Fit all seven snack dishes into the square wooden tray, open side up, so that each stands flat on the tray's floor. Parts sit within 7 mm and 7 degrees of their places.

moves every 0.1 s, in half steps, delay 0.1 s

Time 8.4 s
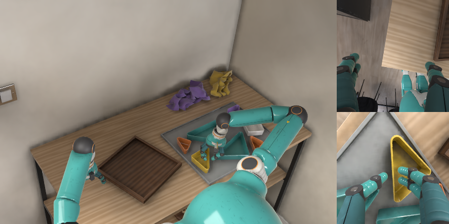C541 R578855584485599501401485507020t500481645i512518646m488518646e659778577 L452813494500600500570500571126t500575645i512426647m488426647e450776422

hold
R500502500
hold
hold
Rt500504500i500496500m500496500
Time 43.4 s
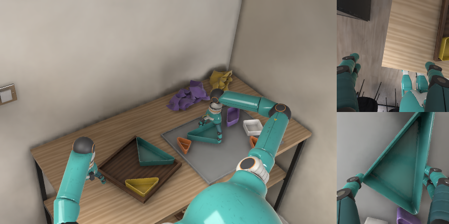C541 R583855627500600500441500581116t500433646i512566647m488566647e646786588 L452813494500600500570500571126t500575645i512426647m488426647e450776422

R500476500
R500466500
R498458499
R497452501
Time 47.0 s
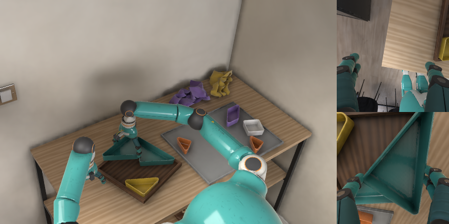C541 R483842580499600500420499560116t500433646i512566647m488566647e558794581 L452813494500600500570500571126t500575645i512426647m488426647e450775422

hold
R500498500
hold
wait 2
R501500498500498500500
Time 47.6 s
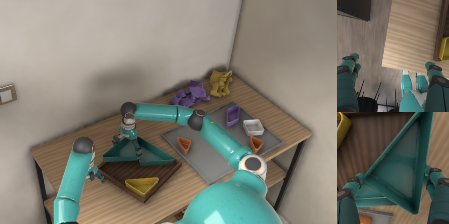C541 R483843580499600500420499560116t500433646i512566647m488566647e558795582 L452813494500600500570500571126t500575645i512426647m488426647e450775422

R499502497
R498506499499500497500
R500508500
R500508500
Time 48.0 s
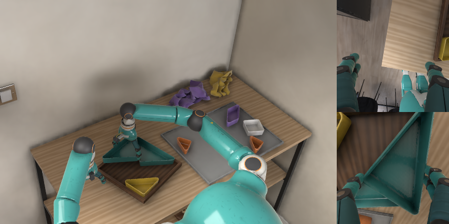C541 R483845580500600500419500559116t500433646i512566647m488566647e557795581 L452813494500600500570500571126t500575645i512426647m488426647e450775422

R502508501
R502510501
R500510500
R500508500
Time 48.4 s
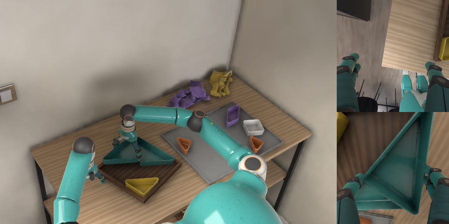C541 R483847580500600500419500559116t500433646i512566647m488566647e557797581 L452813494500600500570500571126t500575645i512426647m488426647e450775422

R500508500
R500508500
R499510497t500534502i500471503m500474503
R499508497e502498501
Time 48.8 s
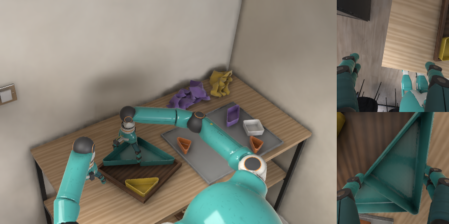C541 R483850580500600500419500559116t500433646i512566647m488566647e557798581 L452813494500600500570500571126t500575645i512426647m488426647e450775422

R500508500e502498501
R501506503e502502501
R500508500e502504501
R498508499
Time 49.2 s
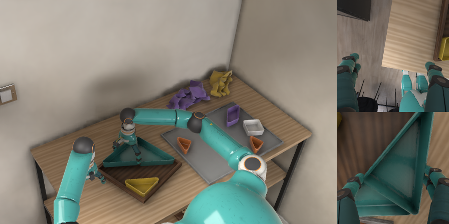C541 R483852580500600500419500559116t500433646i512566647m488566647e558798582 L452813494500600500570500571126t500575645i512426647m488426647e450775422

R498506499
R500504500
R501502498
R501502498
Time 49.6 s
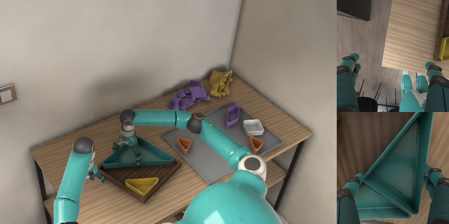C541 R483854580500600500419500559116t500433646i512566647m488566647e558799582 L452813494500600500570500571126t500575645i512426647m488426647e450775422

hold
R500502500
hold
R500502500
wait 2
R501502503
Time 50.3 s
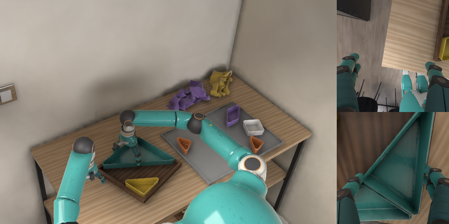C541 R483854580500600500419500559116t500433646i512566647m488566647e558799582 L452813494500600500570500571126t500575645i512426647m488426647e450775422

R499502504
hold
hold
R500498500
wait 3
R500500500t500529503i500475503m500478503
Rt500512502i500490502m500491502
Rt500499500i500501500m500501500
Rt500498500i500502500m500502500
R500500500t500498500i500503500m500503500
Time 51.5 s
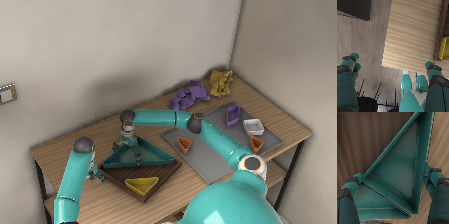C541 R483854580500600500419500559122t500430645i512568647m488569647e558800582 L452813494500600500570500571126t500575645i512426647m488426647e450775422

Rt500497501i500503501m500503501
Rt500495500i500505500m500504500
Rm500503500
Rm500502500
Ri500501500m500502500
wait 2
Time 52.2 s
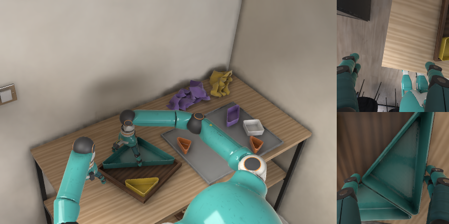C541 R483854580500600500419500559126t500424645i512574647m488574647e557800582 L452813494500600500570500571126t500575645i512426647m488426647e450775422

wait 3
R500492500
R502482501
R501472503
R499464502
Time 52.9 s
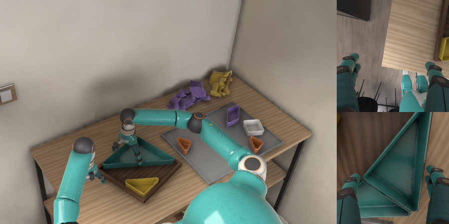C541 R483851580500600500419500559126t500424645i512574647m488574647e558798582 L452813494500600500570500571126t500575645i512426647m488426647e450775422

R498464499
R500472500
R500484500
R500494500
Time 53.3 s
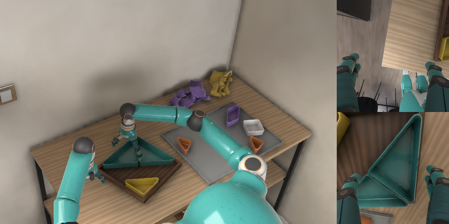C541 R483844580500600500419500559126t500424645i512574647m488574647e557795581 L452813494500600500570500571126t500575645i512426647m488426647e450775422

hold
hold
R508496506500498500500t500507500i500493500m500493500
R519494511498496499500t500512500i500488500m500488500
R528492516498494499500t500512500i500489500
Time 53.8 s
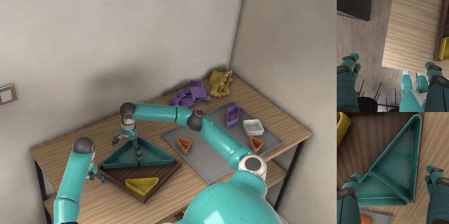C541 R484844581500600500419500558125t500428646i512570647m488570648e559795582 L452813494500600500570500571126t500575645i512426647m488426647e450775422

R531490521t500510500i500489500m500491499
R535486524498496499500t500507500i500489500m500490499
R538486526499494497500t500506500i500489500m500490500
R543488529499494497500t500505500i500489500m500489500e539488522
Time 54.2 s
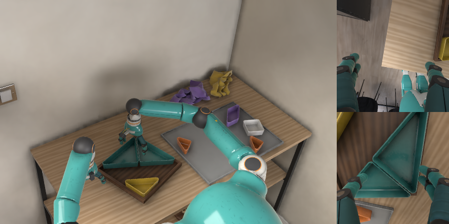C541 R491841586501600499417501555098t500441646i512555647m488556647e566794587 L452813494500600500570500571126t500575645i512426647m488426647e450775422

R548492533498494499500t500506500i500489500m500488500
R553494536498494499500t500507500i500489500m500489500
R557498537499494497500t500508500i500489500m500489500
R559498541499494497500t500509500i500488500m500488500
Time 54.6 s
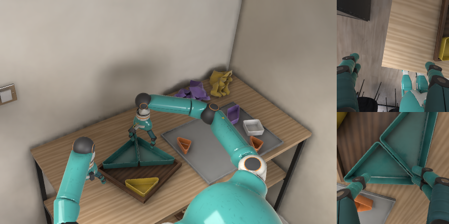C541 R502840593502600498414502551078t500448646i512543647m488544647e577793592 L452813494500600500570500571126t500575645i512426647m488426647e450775422

R564498544499494497500t500509500i500488500m500488500
R568500546499494497500t500509500i500488500m500488500
R568502546498492499500t500509500i500487500m500488500
R569502547497492498500t500511500i500487500m500487500e559492513
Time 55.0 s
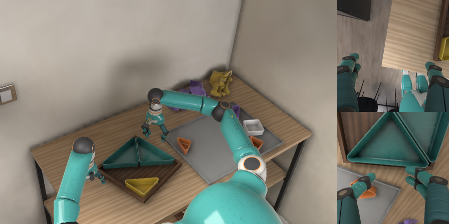C541 R517839603503600498412504547054t500459646i512529647m488530647e590793597 L452813494500600500570500571126t500575645i512426647m488426647e450775422

R574498548498492496500t500512500i500494500m500494500
R575498549499494497500t500513500i500495500m500494500
R576500552499494497500t500513500m500496500
R576500552499492497500t500504499i500495499m500495499
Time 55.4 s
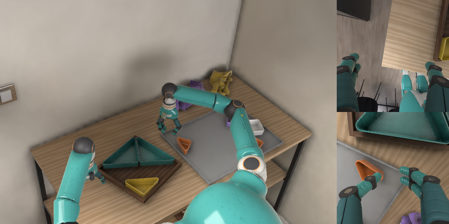C541 R533839614505600497409506542031t500473646i512520647m488521647e604792599 L452813494500600500570500571126t500575645i512426647m488426647e450775422

R576502552499492497500t500511496i500490497m500489497
R576502552499492497500t500504499i500498499m500498499
R577500550499492497500t500510497i500495498m500495498
R575500549499494497500t500499501i500505501m500505501
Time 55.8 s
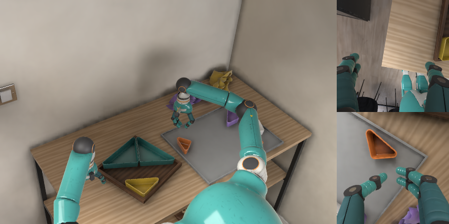C541 R550840625507600497407508536015t500482644i512514645m488514645e616791598 L452813494500600500570500571126t500575645i512426647m488426647e450775422

R575500549499494497500t500498501e544490492
R575502549499492497500e543490490
R574502548499492497500t500498501m500502501e538492490
R571502549499494497500
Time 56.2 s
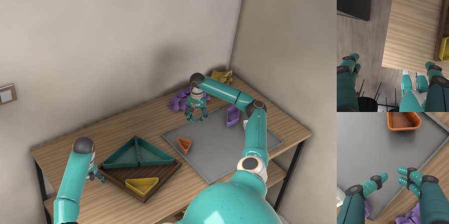C541 R569840637509600497405510530020t500481645i512518646m488518646e625789597 L452813494500600500570500571126t500575645i512426647m488426647e450776422

R569504547499494497500
R566502545501494498500
R563500543501494498500
R559498541499492497500
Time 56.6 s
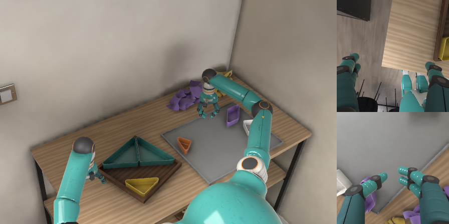C541 R582840646510599497404511526020t500481645i512518646m488518647e630789595 L452813494500600500570500571126t500575645i512426647m488426647e450776422

R556496538499492497500
R553498536501494498500
R552500533501496498500
R547504530499494497500
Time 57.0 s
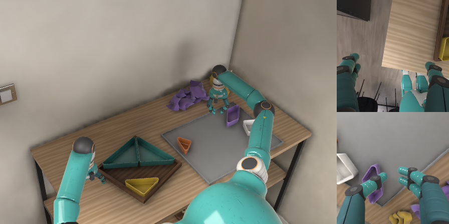C541 R595840654512599497403512521020t500481645i512518646m488518647e631790595 L452813494500600500570500571126t500575645i512426647m488426647e450776422

R540508527499494497500
R531514521501496498500
R528518516501496498500
R523518513501496498500
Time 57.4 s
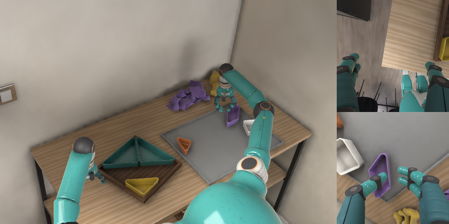C541 R603842660513599497402513517020t500481645i512518646m488518647e631791596 L452813494500600500570500571126t500575645i512426647m488426647e450776422

R515518510501496498500
hold
R502504501500498500500
hold
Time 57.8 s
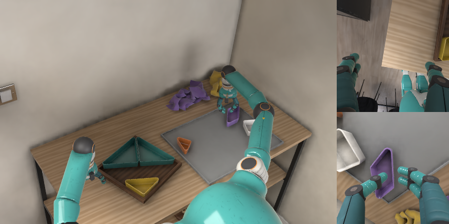C541 R606845662514599498402514515020t500481645i512518646m488518647e631792596 L452813494500600500570500571126t500575645i512426647m488426647e450776422

hold
R501504498
R501510496
R502516494500502500500
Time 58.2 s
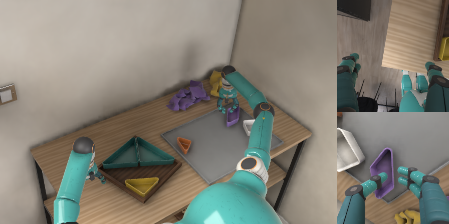C541 R606846661514599498402514515020t500481645i512518646m488518647e632792595 L452813494500600500570500571126t500575645i512426647m488426647e450776422

R502520494
R503524495
R502524497
R504524498
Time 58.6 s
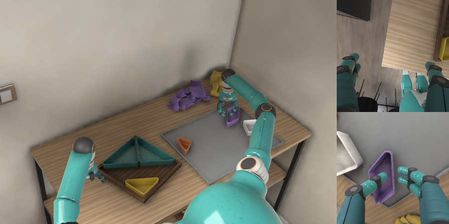C541 R607850660514599498402514515020t500481645i512518646m488518647e633793595 L452813494500600500570500571126t500575645i512426647m488426647e450776422

R504522498e503498499
R503518499
R503512499500500500500
R503508499
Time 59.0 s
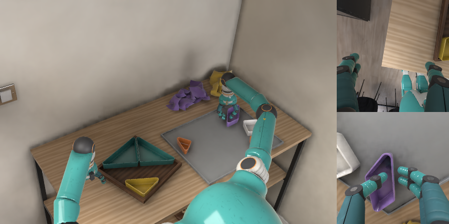C541 R607855660514599498402514515020t500481645i512518646m488518647e634793595 L452813494500600500570500571126t500575645i512426647m488426647e450775422

hold
hold
Rt500503500i500497500m500496500
Rt500504500i500496500m500495500
Rt500504500m500495500
